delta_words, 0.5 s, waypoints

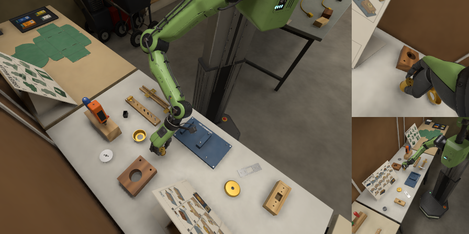R -58 745 311, -3 100 -4, -81 -5 -58, 19, tips 15 29 124, 25 64 126, 4 62 125, -10 42 56. Base. Camera 806, 0 84 54, 100 -1 0

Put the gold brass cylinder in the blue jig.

R right 111 up 72 near 56 tipnear 16 ccw 14 tipright 16 close 15t504533485i495479492m501484492r500501499 B500500500
